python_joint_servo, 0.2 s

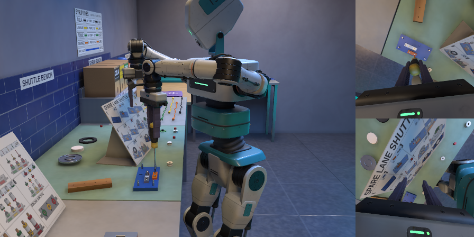R joints 124 44 -101 113 -63 92 -7, 380 -170 250, 0 1 -100, -97 26 0, 54. L joints 108 30 -98 99 -74 89 -110, 446 106 187, 0 0 -100, 3 -100 0, 29. Torso joints 386. Base. Camera 1031 1238 565, -51 -83 -24, -85 52 -1
right.servo_j([2.158, 0.765, -1.768, 1.981, -1.101, 1.600, -0.125])
right.gripper.move(0.054)
left.servo_j([1.889, 0.516, -1.706, 1.727, -1.296, 1.553, -1.921])
left.gripper.move(0.029)
torso.move(0.386)
base.move(0.000, 0.000, 0.000)

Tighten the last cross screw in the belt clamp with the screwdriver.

right.servo_j([2.157, 0.766, -1.769, 1.982, -1.102, 1.599, -0.125])
left.servo_j([1.873, 0.516, -1.690, 1.719, -1.302, 1.567, -2.307])
left.gripper.move(0.000)
